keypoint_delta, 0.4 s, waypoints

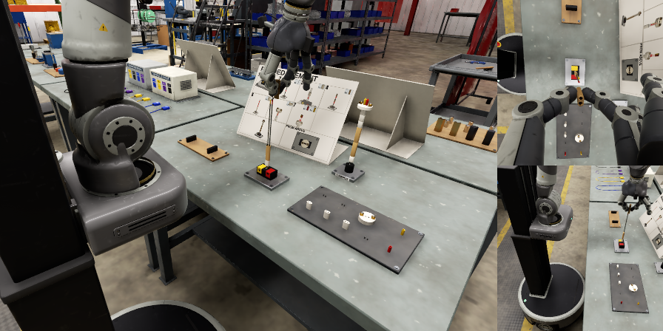R 83 205 786, -13 96 23, 71 -7 70, 4, tips 0 -16 175, 30 99 175, 0 11 178, -30 94 176. Camera 504, 1 50 87, 100 -2 0

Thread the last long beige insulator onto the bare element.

R496500504503500504496501497t500505498i500500500m500491496r500500500
